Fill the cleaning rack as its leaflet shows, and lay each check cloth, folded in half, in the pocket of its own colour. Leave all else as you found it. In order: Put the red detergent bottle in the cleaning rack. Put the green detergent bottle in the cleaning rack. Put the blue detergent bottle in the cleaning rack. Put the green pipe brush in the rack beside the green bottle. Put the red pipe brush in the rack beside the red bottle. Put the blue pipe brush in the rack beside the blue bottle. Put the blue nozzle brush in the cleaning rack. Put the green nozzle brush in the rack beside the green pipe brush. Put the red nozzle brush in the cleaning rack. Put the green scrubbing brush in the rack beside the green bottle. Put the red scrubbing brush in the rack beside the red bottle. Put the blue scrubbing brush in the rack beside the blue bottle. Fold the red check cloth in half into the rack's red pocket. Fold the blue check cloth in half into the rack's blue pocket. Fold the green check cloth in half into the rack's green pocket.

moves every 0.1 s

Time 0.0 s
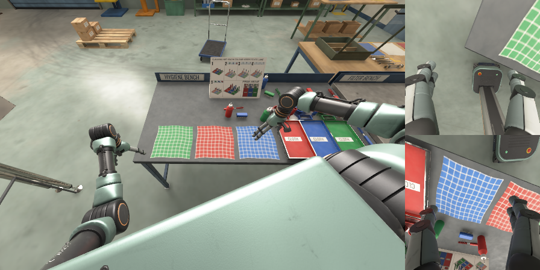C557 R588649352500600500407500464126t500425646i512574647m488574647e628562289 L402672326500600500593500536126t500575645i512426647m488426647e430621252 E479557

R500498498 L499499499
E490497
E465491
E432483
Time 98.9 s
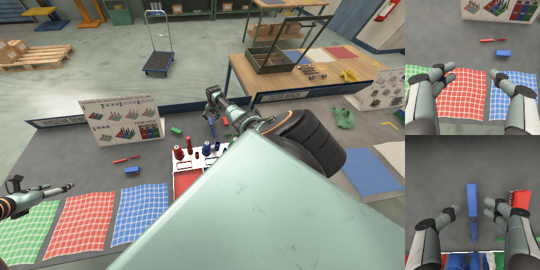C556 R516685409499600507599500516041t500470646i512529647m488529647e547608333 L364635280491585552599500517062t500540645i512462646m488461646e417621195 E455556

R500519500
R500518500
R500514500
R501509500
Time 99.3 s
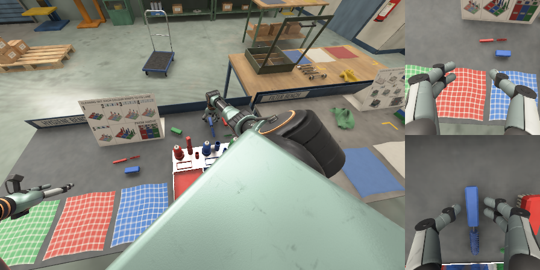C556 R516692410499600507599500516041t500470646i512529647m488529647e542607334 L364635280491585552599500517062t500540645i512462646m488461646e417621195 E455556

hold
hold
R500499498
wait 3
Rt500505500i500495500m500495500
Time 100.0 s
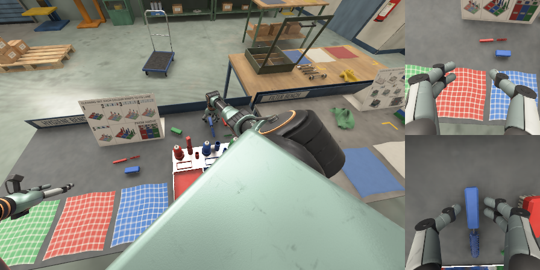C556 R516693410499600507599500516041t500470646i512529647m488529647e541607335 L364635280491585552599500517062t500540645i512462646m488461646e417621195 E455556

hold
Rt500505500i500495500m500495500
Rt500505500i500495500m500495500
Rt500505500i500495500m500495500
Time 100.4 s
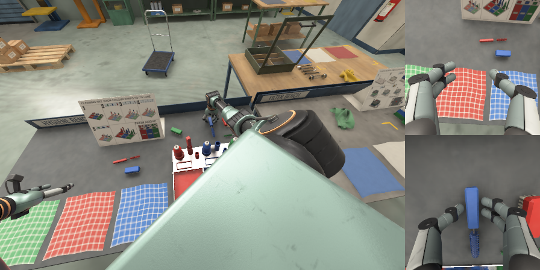C556 R516693410499600507599500516030t500476645i512523647m488523647e541607335 L364635280491585552599500517062t500540645i512462646m488461646e417621195 E455556

Rt500505500i500495500m500495500
Rt500505500i500495500m500495500
Rt500505500i500495500m500495500
Rt500501500i500495500m500495500
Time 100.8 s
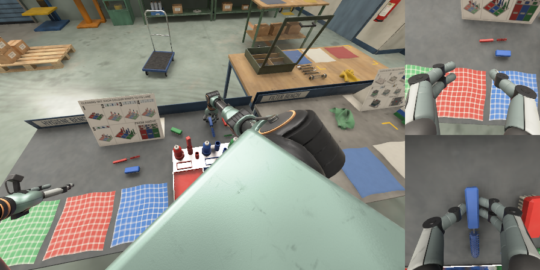C556 R516693410499600507599500516019t500481646i512518647m488518647e541607335 L364635280491585552599500517062t500540645i512462646m488461646e417621195 E455556

Rt500504499i500497499m500497499
Rt500510496i500493497m500493497
Rt500516493i500489495m500489495
Rt500517492i500489495m500488495
Rt500517493i500488496
Rt500516494m500488496
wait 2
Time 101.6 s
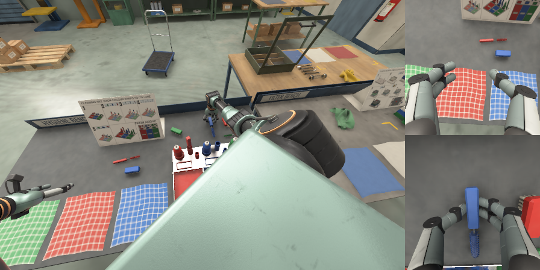C556 R516693410499600507599500516017t500483645i512517646m488517647e541607335 L364635280491585552599500517062t500540645i512462646m488461646e417621195 E455556

R501489499
R501477499
R500465499500499501500
R498458498501497503500
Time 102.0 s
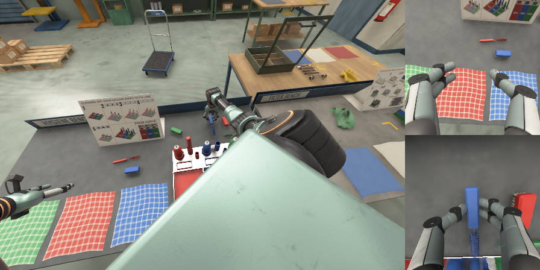C556 R516685410499600507599500517017t500483645i512517646m488517647e546608333 L364635280491585552599500517062t500540645i512462646m488461646e417621195 E455556

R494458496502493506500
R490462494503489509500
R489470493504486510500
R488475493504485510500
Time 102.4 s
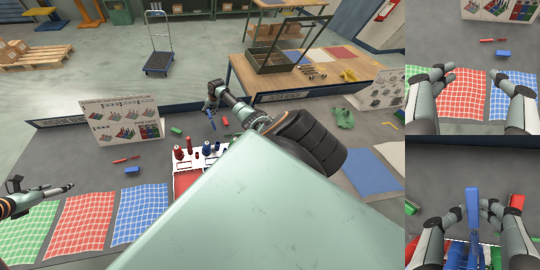C556 R513671409489599511596508528017t500483645i512517646m488517647e558607332 L364635280491585552599500517062t500540645i512462646m488461646e417621195 E455556

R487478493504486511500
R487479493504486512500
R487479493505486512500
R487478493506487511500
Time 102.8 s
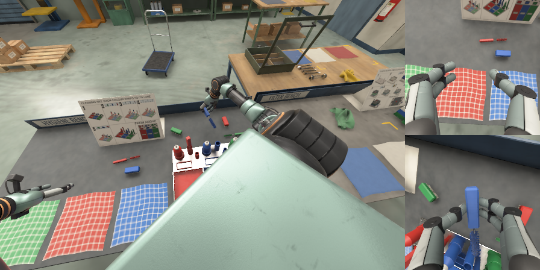C556 R506660406468594513583521551017t500483645i512517646m488517647e568604331 L364635280491585552599500517062t500540645i512462646m488461646e417621195 E455556

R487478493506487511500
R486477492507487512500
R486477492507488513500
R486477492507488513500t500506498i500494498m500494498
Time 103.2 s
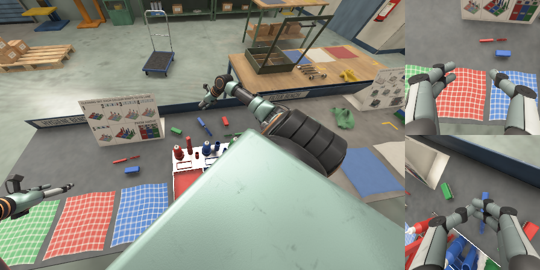C556 R499651403451586514568528567000t500497640i512507643m488507643e576599331 L364635280491585552599500517062t500540645i512462646m488461646e417621195 E455556

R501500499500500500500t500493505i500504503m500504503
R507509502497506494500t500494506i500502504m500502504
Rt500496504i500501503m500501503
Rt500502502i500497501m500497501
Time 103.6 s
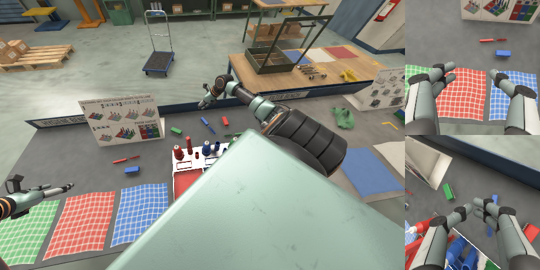C556 R500651403451586515569528567000t500492645i512509647m488509647e576599331 L364635280491585552599500517062t500540645i512462646m488461646e417621195 E455556

Rt500502500
Rt500505498i500496498m500496498
R502503499500501498500t500500498i500501499m500501499
R504510500499502495500t500488500i500512500m500512500
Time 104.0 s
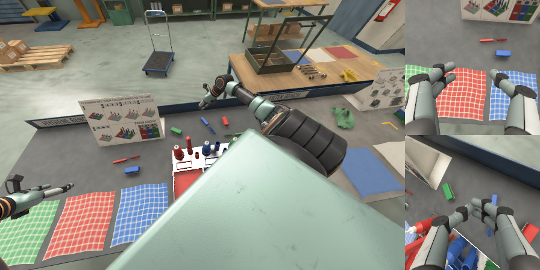C556 R500652404452587515570527567000t500495644i512506646m488506646e575600331 L364635280491585552599500517062t500540645i512462646m488461646e417621196 E455556

R506517502499503491500t500478501i500520501m500520501
R507523504499504489500t500478501i500521501m500521501
R508526504499504487500
R509527504500505486500i500507500m500507500
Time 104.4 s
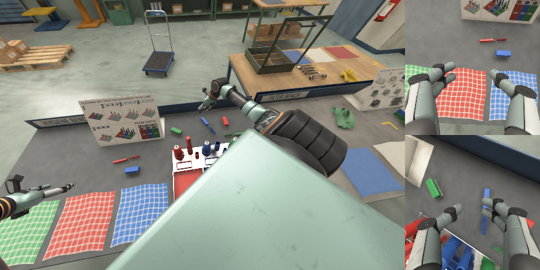C556 R503662405466593515576517562037t500472645i512527647m488527647e567605330 L364635280491585552599500517062t500540645i512462646m488461646e417621195 E455556

R509527504500505486500
R509527504499505487500
R507522504499504489500
R505514502500503492500
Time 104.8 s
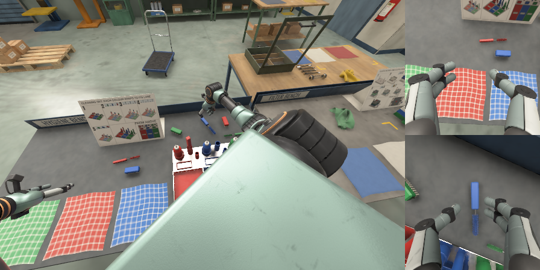C556 R507672407483597515582505557042t500470645i512529647m488529647e556610330 L364635280491585552599500517062t500540645i512462646m488461646e417621195 E455556

R503507500
R502502499
R502499499500500499500
R501499499
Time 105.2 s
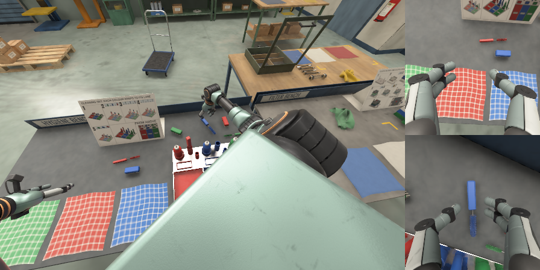C556 R508676408489598516583501556042t500470645i512529647m488529647e554610329 L364635280491585552599500517062t500540645i512462646m488461646e417621195 E455556

hold
hold
R500502500
R500506500
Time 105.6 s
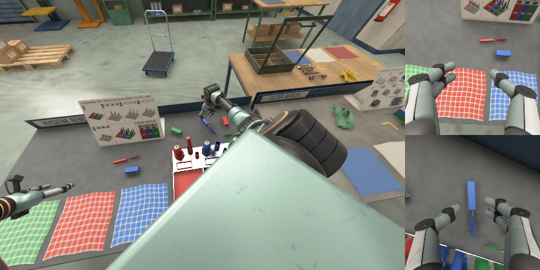C556 R508676408489598515583500556042t500470645i512529647m488529647e553611330 L364635280491585552599500517062t500540645i512462646m488461646e417621195 E455556

R499511500
R498516501
R498519501
R498519502501501500500
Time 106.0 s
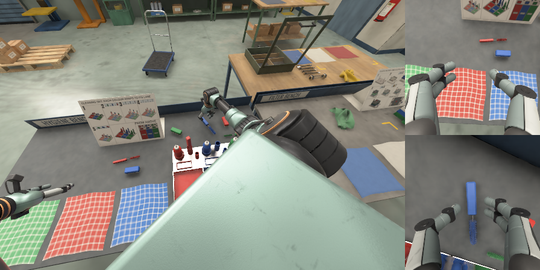C556 R507683409489598515583500556042t500470645i512529647m488529647e549611330 L364635280491585552599500517062t500540645i512462646m488461646e417621195 E455556

R498519502
R498518501
R499515500
R499510500
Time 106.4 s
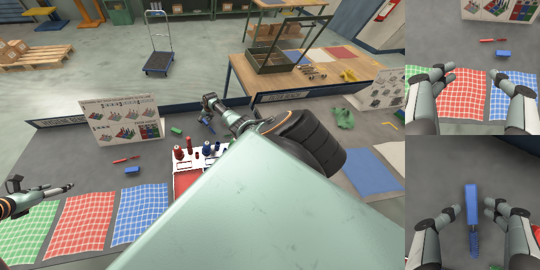C556 R506691410489598516583500555042t500470645i512529647m488529647e543611330 L364635280491585552599500517062t500540645i512462646m488461646e417621195 E455556

R500505500
hold
hold
Rt500501500i500498500m500498500
Rt500505500i500495500m500495500
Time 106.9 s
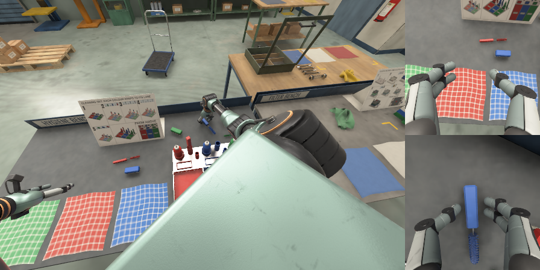C556 R506693410490598516583500555042t500470645i512529647m488529647e542611331 L364635280491585552599500517062t500540645i512462646m488461646e417621195 E455556

Ri500495500
Rt500505500i500495500m500495500
Rt500504500i500495500m500495500
Rt500504500i500495500m500495500
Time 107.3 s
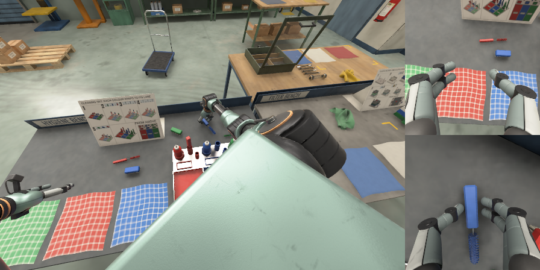C556 R506693410490598516583500555030t500476645i512523647m488524647e542611331 L364635280491585552599500517062t500540645i512462646m488461646e417621195 E455556

Rt500504500i500495500m500495500
Rt500504500i500495500m500495500
Rt500504500i500495500m500495500
Rt500504500i500495500m500495500
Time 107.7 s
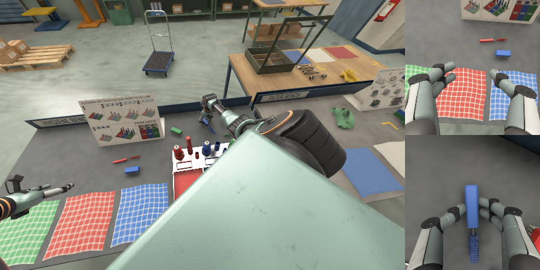C556 R506693410490598516583500555021t500480645i512518647m488519647e542611331 L364635280491585552599500517062t500540645i512462646m488461646e417621195 E455556

Rt500499500i500499500m500494500
Rm500494500
Rt500503499i500497499m500498499
Rt500511496i500492497m500495497
Rt500517494i500488496m500491496
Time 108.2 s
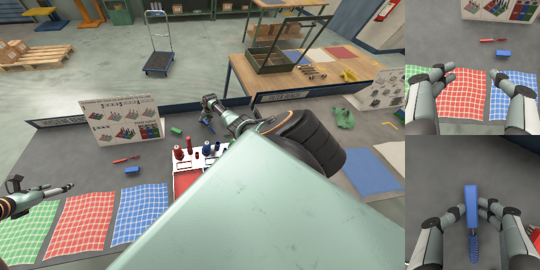C556 R506693410490598516583500555018t500481645i512516647m488516647e542611331 L364635280491585552599500517062t500540645i512462646m488461646e417621195 E455556

Rt500517493i500486495m500488495
R501494499t500516494
R501488499
R501483499
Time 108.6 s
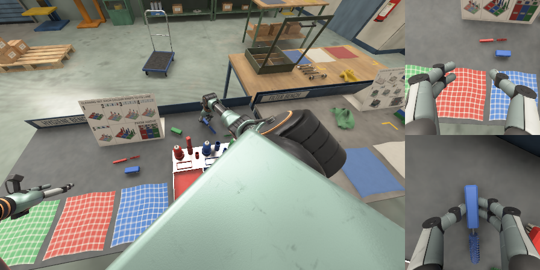C556 R506691410490598516583500555017t500482645i512516647m488516646e543611330 L364635280491585552599500517062t500540645i512462646m488461646e417621195 E455556

R501482499
R501483499
R500483499
R500488499
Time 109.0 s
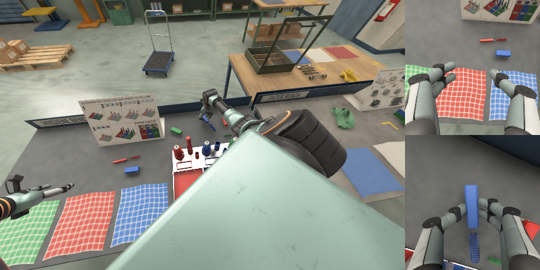C556 R506684410489598516583500555017t500482645i512516647m488516646e547611330 L364635280491585552599500517062t500540645i512462646m488461646e417621195 E455556

R501494499
hold
hold
R500492499500500501500
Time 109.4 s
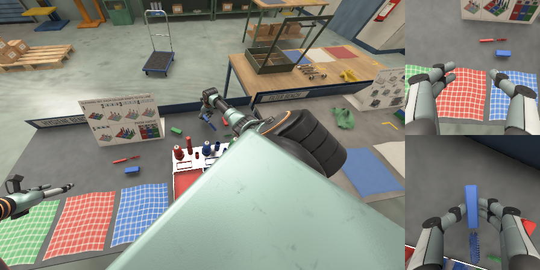C556 R506683410490598516583500555017t500482645i512516647m488516646e547611330 L364635280491585552599500517062t500540645i512462646m488461646e417621195 E455556

R500484499501499503500
R499476498503498505500
R497471497505498506500
R494468495506497507500
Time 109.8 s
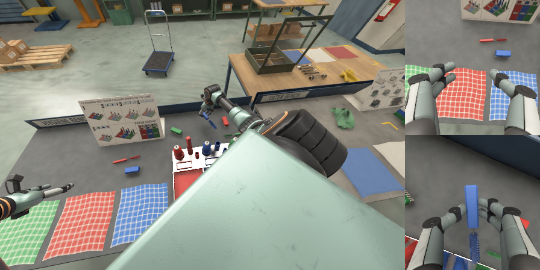C556 R505674410483596520582502557017t500482645i512516647m488516646e555610329 L364635280491585552599500517062t500540645i512462646m488461646e417621195 E455556

R491469494506496509500
R487472493507495510500
R485476493507495510500
R485478492507496510500
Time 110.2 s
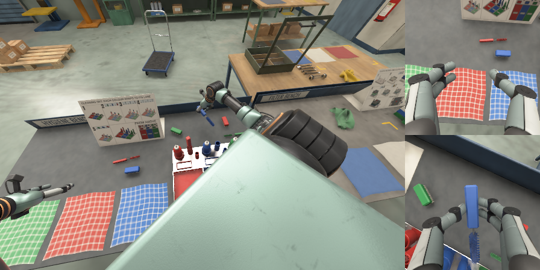C556 R500662408469591528578507563017t500482645i512516647m488516646e565609327 L364635280491585552599500517062t500540645i512462646m488461646e417621195 E455556

R485478492507496510500
R485478492507495510500
R485479492507495510500
R486479493507496510500
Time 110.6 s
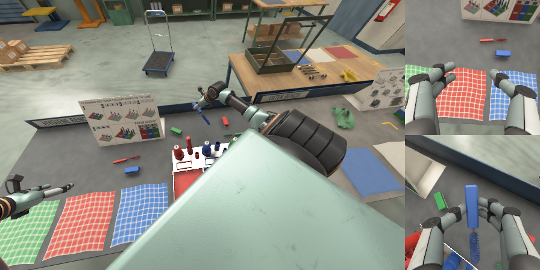C556 R493653405455582535572511568017t500482645i512516647m488516646e573606326 L364635280491585552599500517062t500540645i512462646m488461646e417621195 E455556

R485479492507496510500
R485479492507495510500
R485479492507495510500
R485480492507496510500
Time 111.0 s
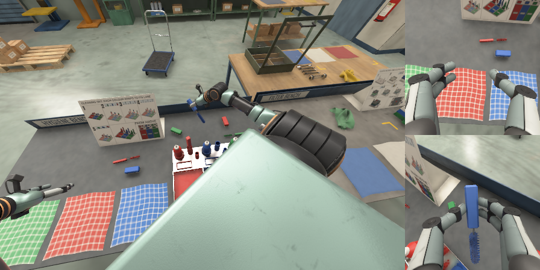C556 R486644402441571539566514574017t500482645i512516647m488516646e579603325 L364635280491585552599500517062t500540645i512462646m488461646e417621196 E455556

R484480491507496510500
R483481490507495510500
R482482488507495510500
R480484485507496510500
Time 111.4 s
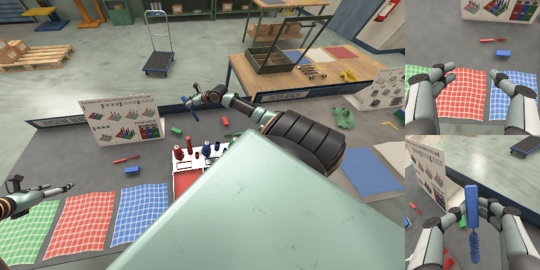C556 R478636399429557541558515580017t500482645i512516647m488516646e581603323 L364635280491585552599500517062t500540645i512462646m488461646e417621195 E455556

R479486483507496510500
R477488480507496510500
R475489478507495510500
R475489477507495510500
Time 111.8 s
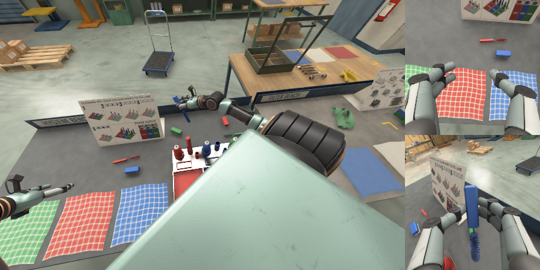C556 R468631391419542542551514585017t500482645i512516647m488516646e578609318 L364635280491585552599500517062t500540645i512462646m488461646e417621196 E455556

R474490476507495510500
R475490476507496510500
R474490476507496510500
R474490477507496510500
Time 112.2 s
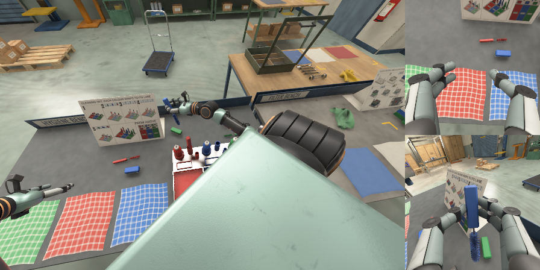C556 R456627381412525540544512589017t500482645i512516647m488516646e570619308 L364635280491585552599500517062t500540645i512462646m488461646e417621196 E455556

R474490477507495510500
R475491477507495510500
R475491477508496510500
R474490477508496510500
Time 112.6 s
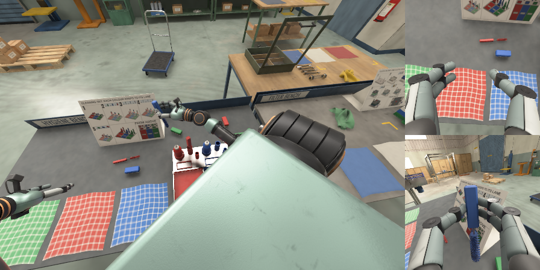C556 R445623372407508536537508593017t500482645i512516647m488516646e559626298 L364635280491585552599500517062t500540645i512462646m488461646e417621196 E455556

R474490477507495509500
R475490477507495509500
R475490477508495510500
R478492480507496509500
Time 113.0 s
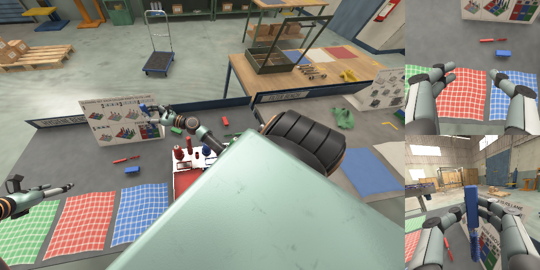C556 R435619364405493531531504595017t500482645i512516647m488516646e547630290 L364635280491585552599500517062t500540645i512462646m488461646e417621196 E455556

R482492484506497507500
R487494487504497505500
R492496492503498503500
R497498496
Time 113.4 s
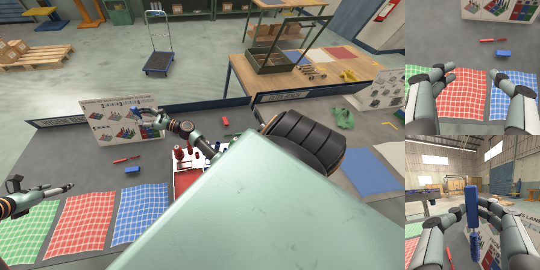C556 R427616357405481526526499597017t500482645i512516647m488516646e540631286 L364635280491585552599500517062t500540645i512462646m488461646e417621196 E455556

R500499498
R501499499
hold
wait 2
R502500500
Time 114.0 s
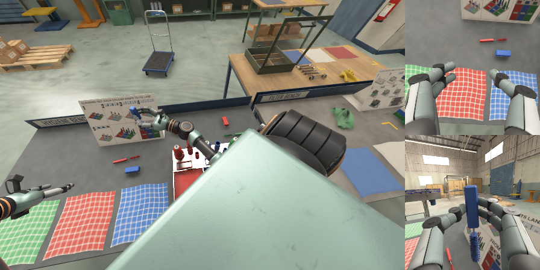C556 R427616357405481525526499597017t500482645i512516647m488516646e539631286 L364635280491585552599500517062t500540645i512462646m488461646e417621196 E455556

hold
R502500500
hold
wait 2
B499500497
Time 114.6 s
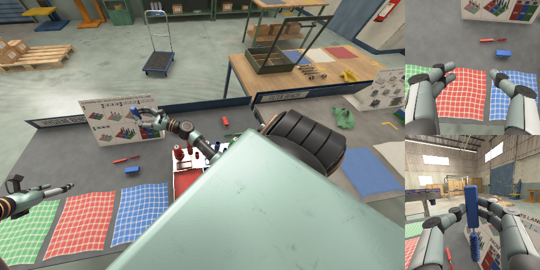C556 R427617357405481525526499597017t500482645i512516647m488516646e539631286 L364635280491585552599500517062t500540645i512462646m488461646e417621196 E455556

B497502489
B494504476
B491506463
B489508452
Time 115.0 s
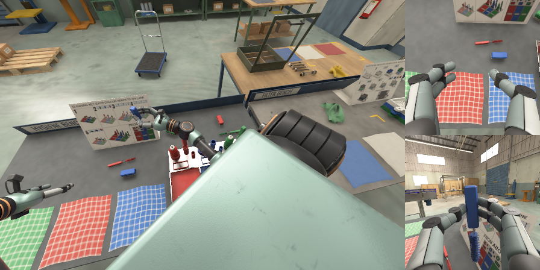C556 R427617357405481525526499597017t500482645i512516647m488516646e540631285 L365635280491585552599500517062t500540645i512462646m488461646e418621195 E455556

B487510443
B484512434
B483513428
B482513423
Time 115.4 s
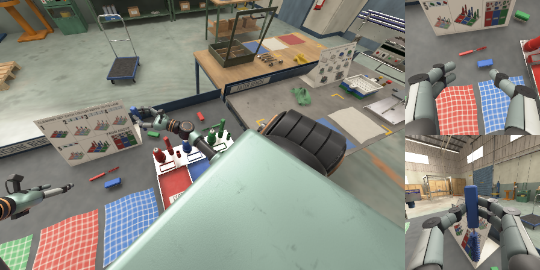C556 R427617357405481525526499597017t500482645i512516647m488516646e540631286 L364635280491585552599500517062t500540645i512462646m488461646e417621195 E455556

B482513423
B482513422
Ri500486494m500489496 B483513426
B484513429
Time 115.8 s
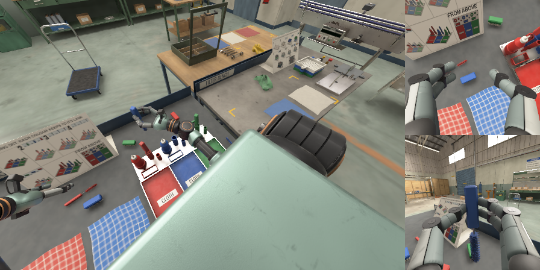C556 R427617357405481525526499597016t500482645i512516647m488516646e539631286 L364635280491585552599500517062t500540645i512462646m488461646e417621196 E455556

B485511437
B488509446
B490507456
B492505467
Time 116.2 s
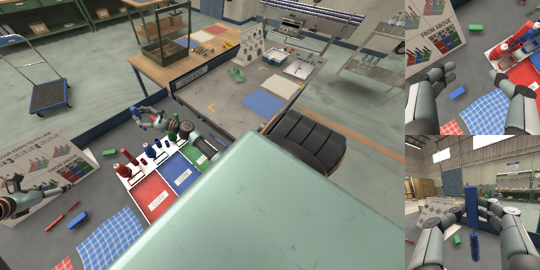C556 R427617357405481525526499597016t500482645i512515646m488516646e539631287 L364635280491585552599500517062t500540645i512462646m488461646e417621196 E455556

B495503480
R501498500500500501500
hold
hold
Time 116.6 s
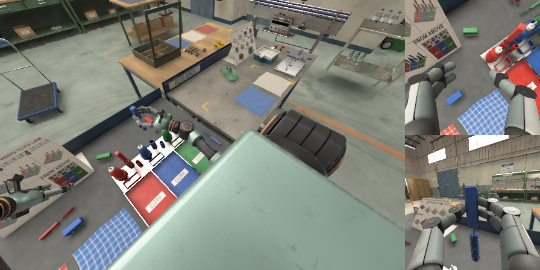C556 R427617357405480525526499597016t500482645i512515646m488516646e539631286 L364635280491585552599500517062t500540645i512462646m488461646e417621196 E455556

hold
hold
hold
E511499
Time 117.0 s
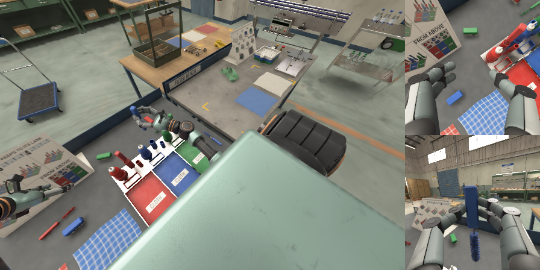C556 R427616357405480525526499597016t500482645i512515646m488516646e539631286 L364635280491585552599500517062t500540645i512462646m488461646e417621196 E455556

E536497
E569495
E596494
E607494
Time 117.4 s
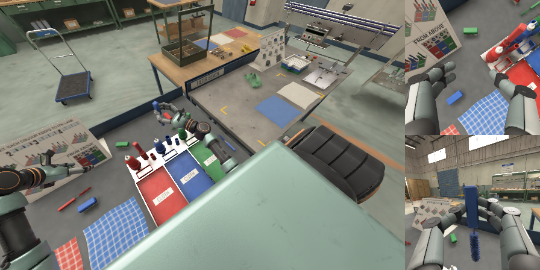C555 R449617368411480541542499591016t500482645i512515646m488516646e548631279 L374636302500585553600500500062t500540645i512462646m488461646e412621210 E465555

E596494
E565496
hold
hold
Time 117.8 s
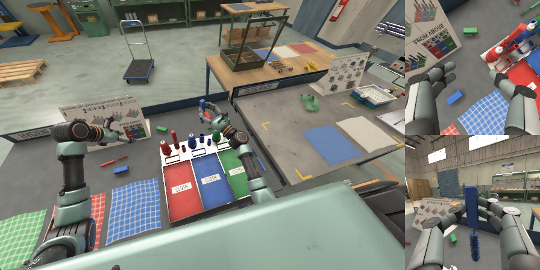C554 R503617377432480571572499569016t500482645i512515646m488516646e562631258 L409636344519585549593500463062t500540645i512462646m488461646e410621245 E486554

hold
hold
hold
hold
R500504499
